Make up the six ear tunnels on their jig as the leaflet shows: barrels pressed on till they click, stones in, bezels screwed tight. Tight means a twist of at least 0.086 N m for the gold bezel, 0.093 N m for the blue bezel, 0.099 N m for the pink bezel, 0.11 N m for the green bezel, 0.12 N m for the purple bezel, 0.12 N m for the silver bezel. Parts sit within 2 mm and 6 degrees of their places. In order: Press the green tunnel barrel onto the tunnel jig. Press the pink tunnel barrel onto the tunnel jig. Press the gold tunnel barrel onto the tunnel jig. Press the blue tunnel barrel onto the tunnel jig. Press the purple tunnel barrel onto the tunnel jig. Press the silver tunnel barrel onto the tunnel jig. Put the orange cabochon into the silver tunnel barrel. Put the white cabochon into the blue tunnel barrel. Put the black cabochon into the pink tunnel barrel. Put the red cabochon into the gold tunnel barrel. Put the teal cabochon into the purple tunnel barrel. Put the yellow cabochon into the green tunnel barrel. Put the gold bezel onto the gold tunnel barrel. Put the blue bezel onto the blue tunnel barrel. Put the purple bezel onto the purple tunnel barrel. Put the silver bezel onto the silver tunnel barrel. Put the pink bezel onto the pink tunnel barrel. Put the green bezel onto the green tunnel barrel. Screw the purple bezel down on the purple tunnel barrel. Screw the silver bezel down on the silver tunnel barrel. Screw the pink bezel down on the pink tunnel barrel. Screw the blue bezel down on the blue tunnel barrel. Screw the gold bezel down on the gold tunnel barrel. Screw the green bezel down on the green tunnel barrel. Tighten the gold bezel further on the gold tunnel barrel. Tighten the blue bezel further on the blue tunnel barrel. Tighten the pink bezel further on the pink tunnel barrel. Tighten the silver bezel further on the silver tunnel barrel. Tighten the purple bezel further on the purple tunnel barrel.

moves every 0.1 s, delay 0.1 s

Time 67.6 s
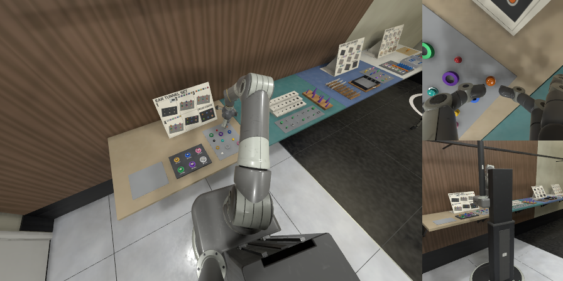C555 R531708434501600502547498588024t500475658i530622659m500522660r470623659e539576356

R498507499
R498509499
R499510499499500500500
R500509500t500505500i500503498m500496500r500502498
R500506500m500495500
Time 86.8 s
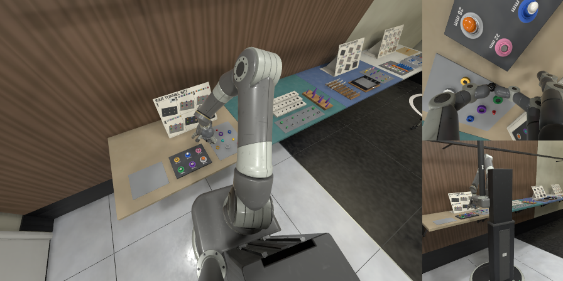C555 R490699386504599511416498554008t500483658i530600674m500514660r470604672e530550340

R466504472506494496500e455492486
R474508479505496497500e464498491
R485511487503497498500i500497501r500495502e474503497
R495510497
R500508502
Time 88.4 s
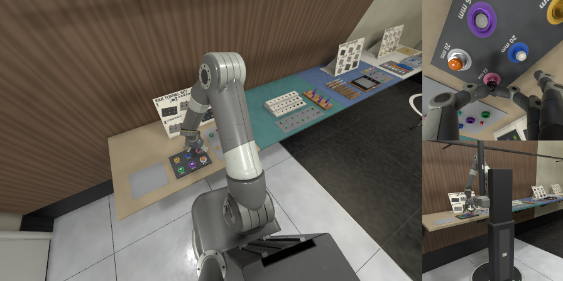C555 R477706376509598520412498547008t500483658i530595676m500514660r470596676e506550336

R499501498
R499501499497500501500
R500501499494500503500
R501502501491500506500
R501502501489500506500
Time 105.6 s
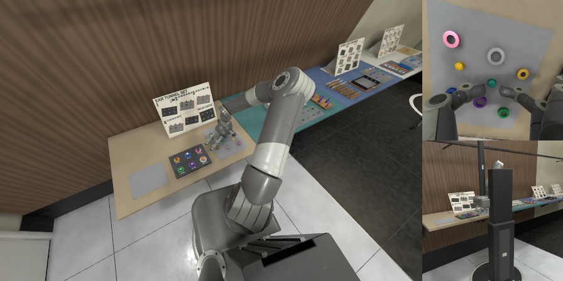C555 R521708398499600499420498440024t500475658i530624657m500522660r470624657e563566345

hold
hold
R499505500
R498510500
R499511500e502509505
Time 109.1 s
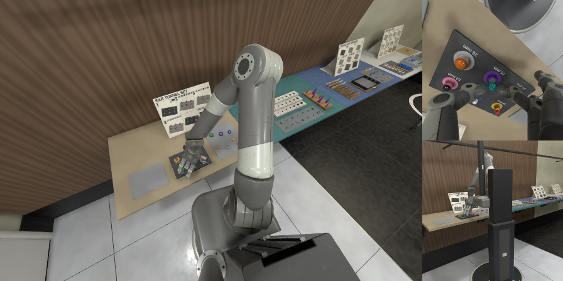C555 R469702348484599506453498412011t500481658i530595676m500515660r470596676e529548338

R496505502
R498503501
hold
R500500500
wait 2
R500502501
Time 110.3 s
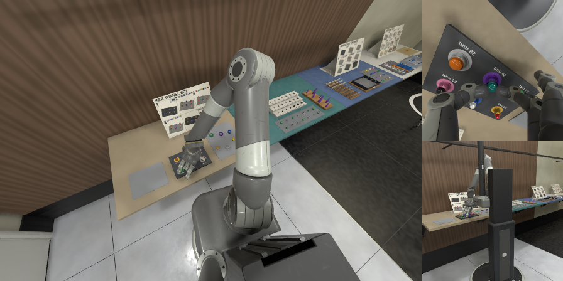C555 R468706349484599506453498412011t500481658i530595676m500515660r470595676e526551340

R502501500499500498500
R501501500497500495500
R500501500496500492500
R499502500495500491500
R499502500496500493500
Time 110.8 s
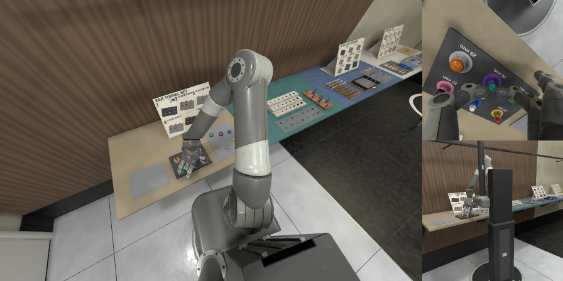C555 R469706349491600503453498412011t500481658i530595676m500515660r470595676e525553342

R499502500497500495500
hold
R499501501t500503499m500495498r500499500
Rt500501500m500498500r500499500
R499500501t500499500m500501500r500501500
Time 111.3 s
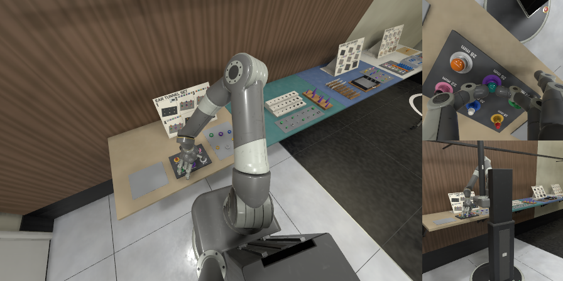C555 R468707349499600498453498412011t500481658i530595676m500515660r470595676e524556345

R499500500t500498500m500502500r500501500
R499500500t500496500m500504500
Rt500495500m500505500
Rt500494500i500514493m500508500r500514492
Ri500517491r500520488
Ri500521488r500522486
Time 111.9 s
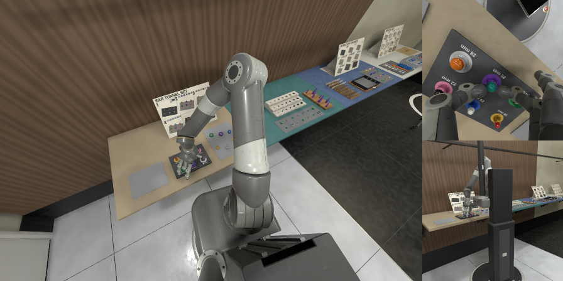C555 R468707349499600498453498412021t500476658i530597675m500520660r470598675e524556345

Ri500518488r500516489
R501499500i500513490r500510492
R501497500i500507494r500506495
R500494500i500504496
R500489500i500504496r500504496
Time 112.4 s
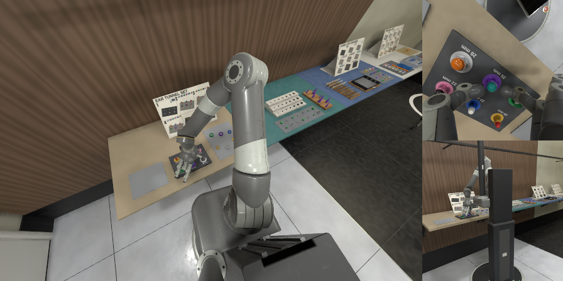C555 R468706349499600498453498412029t500473658i530621660m500525660r470621660e525555344

R501485501500501500500r500502498
R510486507500502500500i500505496r500502498
R520488514500504500500t500504500i500503497m500496500r500502498
R530493521500506500500t500502499i500502498m500497499r500502498
R537497526500508500500t500503500i500501499m500497500r500503497
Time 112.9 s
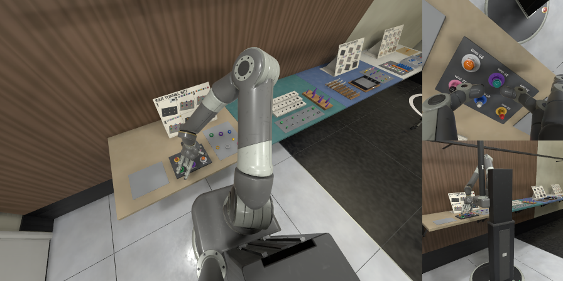C555 R473699352499600499450498414028t500473658i530624658m500524660r470622659e531550340

R540500528500508500500t500501499i500500501m500498499r500503498
R540500528500508500500t500502499i500494505m500496498r500499500
R540500528500509500500t500499500i500499500m500499500r500503497
R540500528500509500500t500501500i500499500m500497500r500499500
R540500528500508500500t500501501i500506494m500501502r500503497
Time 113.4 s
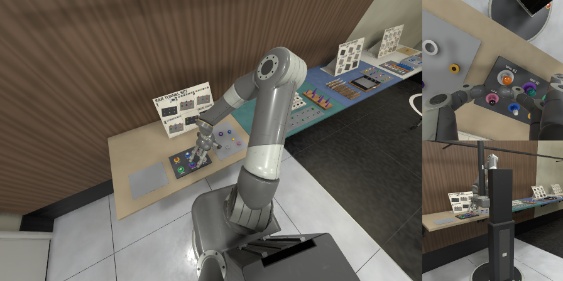C555 R494698367498600499437498423020t500476657i530618662m500520659r470621659e547550338

R540500528500508499500t500501500i500506495m500498500r500501500e526507498
R540500528500508499500i500505496m500501501r500503498
R540501528500508500500t500501500i500505496m500501500
R540500528500508500500i500503497
R539500528501508499500
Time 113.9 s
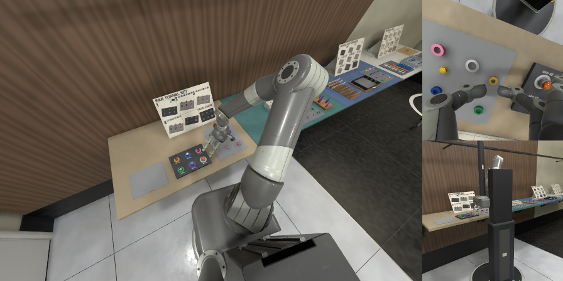C555 R517699383498600498425497433019t500477657i530622659m500519660r470625657e561554336

R539501528501508499500i500503497
R538503527500508500500i500504496
R534510523500507500500
R526515518501506499500
R513516510501503499500i500503497
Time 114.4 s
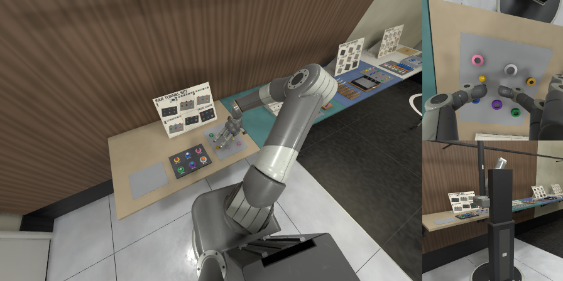C555 R538701397498600498416497445020t500477658i530622660m500520660r470625657e571561337

R504515503
R500511502
R499507502
R499503501i500503497
hold
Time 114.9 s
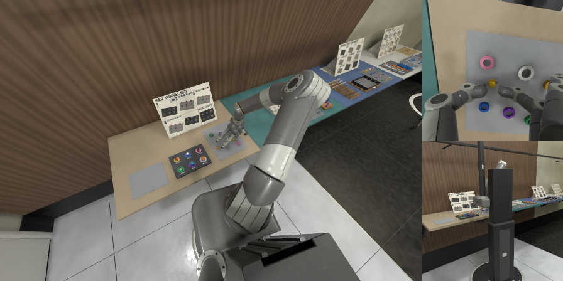C555 R542708401498600499415498448020t500477658i530621661m500520660r470625657e571566340

hold
Ri500503497
hold
Ri500503497
Ri500503497
R499499500i500503497
Ri500503497
R499500500
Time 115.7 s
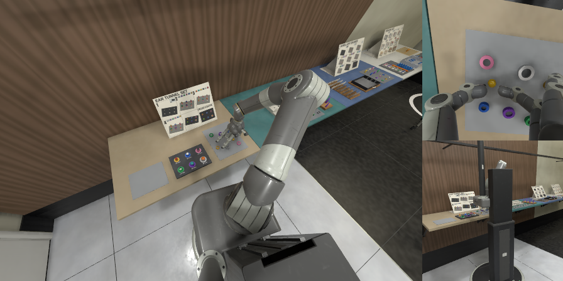C555 R541708401499600499415498448020t500477658i530616664m500520660r470625657e571566340

Ri500505496
Ri500506495
R500502500
R499507501i500505496
R498511501i500505496e503510505
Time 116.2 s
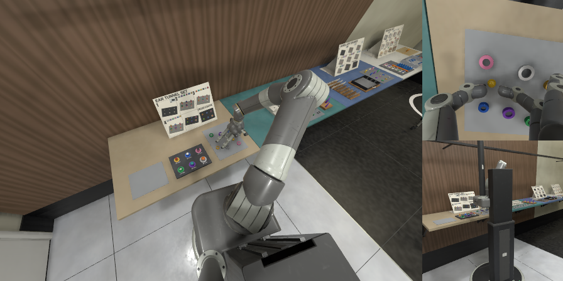C555 R541709401499600499415498448020t500477658i530619662m500520660r470625657e571566341

R498512500i500505496e503511505
R500509500t500505500i500503497m500495500e500507504
R500505500e499504503
R500502500m500495500e500502501
Rt500499500m500495500
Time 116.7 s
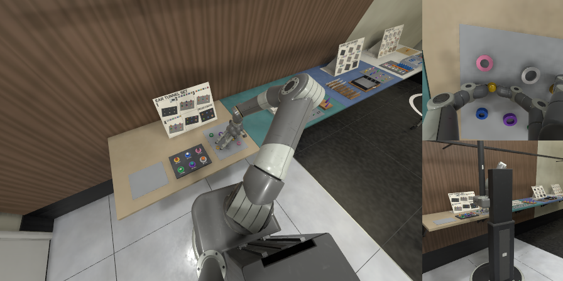C555 R541713401499600499415498448012t500481658i530624658m500516660r470625657e572570343

Rt500499500m500499499
Rt500501499i500497502m500496498r500498502
Ri500493506r500494505
Rt500503499i500492506m500496499r500492507
Ri500492506r500492506
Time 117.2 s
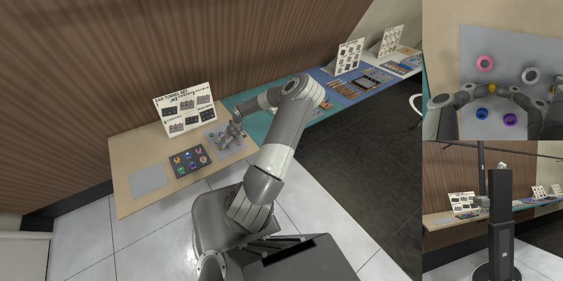C555 R541713401499600499415498448010t500481657i530620661m500514659r470622660e572570343

R500497500t500503499i500492506r500492506
R500493500i500493505
R497483498t500504499i500492505m500495498r500492505
R493470495t500504498i500492505r500492505
R484467489500500501500i500492505m500494497r500492505
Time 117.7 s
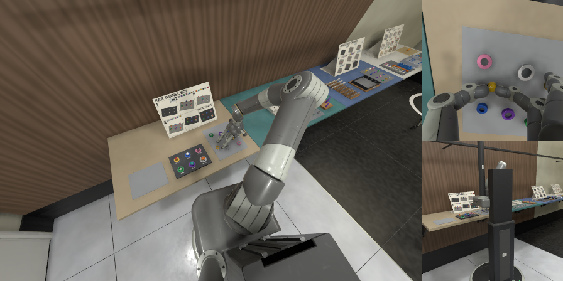C555 R540707400498600500415498448010t500481658i530608669m500514660r470610668e571567341

R471476480501501501500t500504498i500492505r500492505
R462488473502500501500i500491504r500492505
R457495471502500502500
R457498470501500502500i500495502r500496502
R458500470502500502500
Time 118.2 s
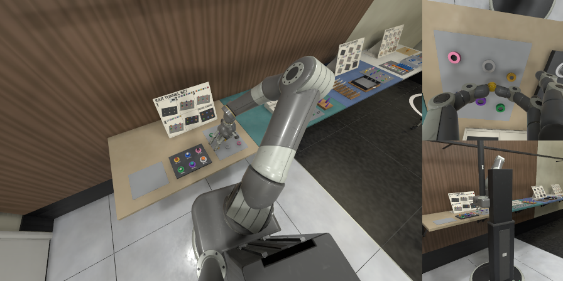C555 R521698388496600503414498448010t500482658i530596675m500514660r470600675e564554335

R458500471
R457500470502500501500e472489500
R457500470502499502500r500498500e470490500
R458500470502499502500e466489498
R458500470502500502500
